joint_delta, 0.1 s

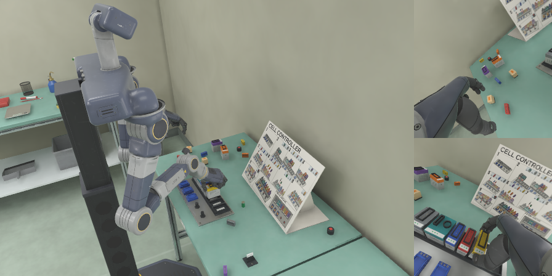R joints -32 -22 -3 114 -13 -54 43, 329 -45 81, -1 26 -97, 100 0 -1, 50, tips 15 14 124, 23 79 125, 6 80 125, -10 43 56, -22 42 51. L joints 22 -5 36 117 35 -92 -54, 307 382 151, 0 0 -100, -100 8 0, 74, tips 15 -2 124, 24 -91 125, 6 -91 125, -10 -40 66, -21 -40 59. Torso joints 681. Base. Camera -68 -1171 986, 29 82 -49, 92 -38 -9

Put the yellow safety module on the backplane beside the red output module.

R501499498490497510504485t502528494i499487498m500488497r500500500l501499501 L500500500500500500500501t500501500i500500500m500500500r500500499l500500500
